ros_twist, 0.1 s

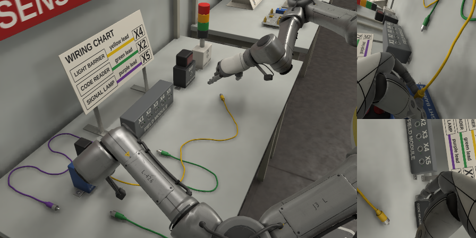R 564 -222 90, 30 -49 -82, 86 52 0, 67, tips 9 -6 134, 16 107 136, 7 47 80, -11 43 71. L 766 331 50, 52 -2 -86, 5 100 1, 1, tips 18 -39 122, 19 -65 124, 7 -49 67, -11 -47 60. Camera 336 808 731, 29 -72 -62, -93 -38 0

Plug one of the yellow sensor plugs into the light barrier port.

right_twist: {linear: {x: -0.004, y: -0.002, z: -0.043}, angular: {x: 0.00, y: 0.00, z: 0.00}}
right_gripper: {position: 0.054}
right_thumb: {thumb_x: 0.004, thumb_y: 0.028, thumb_z: 0.001}
right_index: {index_x: 0.001, index_y: -0.036, index_z: 0.001}
right_middle: {middle_x: 0.000, middle_y: 0.000, middle_z: 0.000}
right_ring: {ring_x: 0.000, ring_y: 0.000, ring_z: 0.000}
left_twist: {linear: {x: 0.000, y: -0.001, z: 0.000}, angular: {x: 0.00, y: 0.00, z: 0.00}}
left_gripper: {position: 0.003}
left_thumb: {thumb_x: 0.000, thumb_y: 0.000, thumb_z: 0.000}
left_index: {index_x: 0.000, index_y: 0.000, index_z: 0.000}
left_middle: {middle_x: 0.000, middle_y: 0.000, middle_z: 0.000}
left_ring: {ring_x: 0.000, ring_y: 0.000, ring_z: 0.000}
